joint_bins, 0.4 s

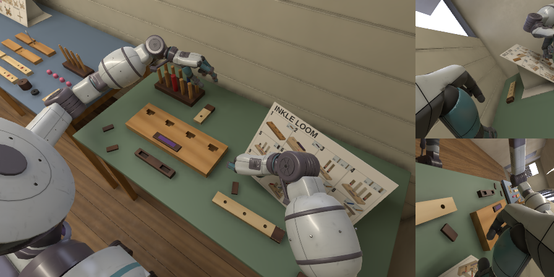R joints 100 70 -59 117 115 -63 -85, 653 -228 888, 45 21 -87, -41 91 1, 25, tips 24 26 133, 25 90 135, 9 55 92. L joints 101 43 -51 83 120 -53 -53, 876 111 962, 20 -55 -81, -23 77 -59, 37, tips 21 -18 153, 21 -98 154, 8 -54 93. Torso joints 279. Base. Camera 245 -371 1637, 46 36 -81, 59 -81 -3

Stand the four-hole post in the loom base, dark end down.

128 128 128 128 128 128 128 54 128 128 128 128 128 128 128 128 128 135 107 108 118 116 158 187 81 128 128 128 128 128 128 128 128 128 128 128 128 128
